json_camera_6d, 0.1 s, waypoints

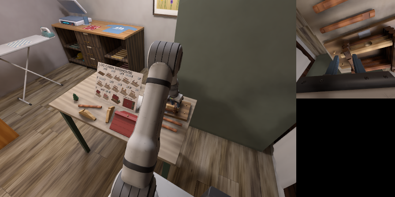R 191 43 951, 26 58 77, -76 -37 53, 36. Base. Head -59 42. Camera 793, 0 -74 -67
{"arm": {"position": [0.191, 0.043, 0.951], "rotation": [-0.591, 0.729, -0.346, -0.764, -0.368, 0.530], "gripper": 0.036}, "base": [0.000, 0.000, 0.000], "head": [-1.035, 0.735]}

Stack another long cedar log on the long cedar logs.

{"arm": {"position": [0.164, 0.080, 0.915], "rotation": [-0.904, 0.401, -0.149, -0.376, -0.581, 0.722], "gripper": 0.036}, "base": [0.000, 0.000, 0.000], "head": [-1.032, 0.736]}
